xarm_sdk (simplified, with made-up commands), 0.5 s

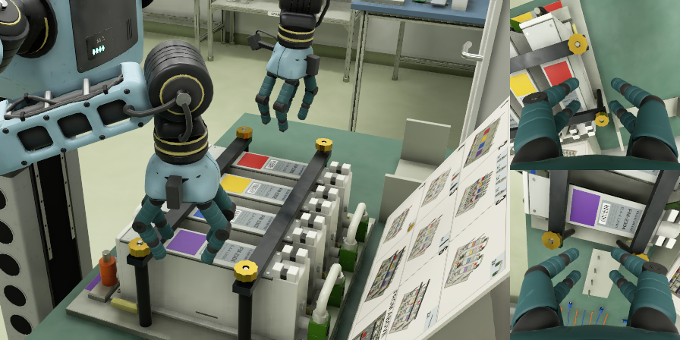R 427 -339 184, -3 8 -100, 97 24 0, 42, tips 19 -29 131, 19 29 131, -19 29 131, -19 -30 131. L 426 60 193, -9 3 -100, 28 96 0, 42, tips 19 29 131, 19 -29 131, -19 -30 131, -19 29 131. Base. Camera 710 -896 636, -29 82 -49, 94 35 3
right.set_servo_cartesian([427.1, -339.2, 184.3, -179.7, -5.1, 103.7])
right.set_gripper_position(317)
right.move_thumb(18.6, -28.8, 131.0)
right.move_index(18.6, 29.0, 131.0)
right.move_middle(-18.6, 29.3, 131.2)
right.move_ring(-18.6, -29.5, 131.2)
left.set_servo_cartesian([426.0, 60.0, 192.7, 179.8, -5.2, 163.8])
left.set_gripper_position(319)
left.move_thumb(18.7, 29.0, 131.2)
left.move_index(18.6, -29.2, 131.1)
left.move_middle(-18.6, -29.6, 130.9)
left.move_ring(-18.6, 29.4, 131.2)
base.move(0.0, 0.0, 0.0)

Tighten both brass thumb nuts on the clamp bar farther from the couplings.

right.set_servo_cartesian([460.5, -340.8, 187.4, -179.9, -5.0, 178.8])
right.set_gripper_position(318)
right.move_thumb(18.6, -29.0, 131.0)
right.move_index(18.6, 28.7, 130.8)
right.move_middle(-18.6, 29.4, 131.1)
right.move_ring(-18.6, -30.1, 131.4)
left.set_servo_cartesian([460.5, 59.0, 192.5, 179.7, -4.8, 241.7])
left.set_gripper_position(321)
left.move_thumb(18.7, 28.5, 130.9)
left.move_index(18.6, -28.7, 131.2)
left.move_middle(-18.6, -29.4, 130.7)
left.move_ring(-18.6, 29.8, 131.0)
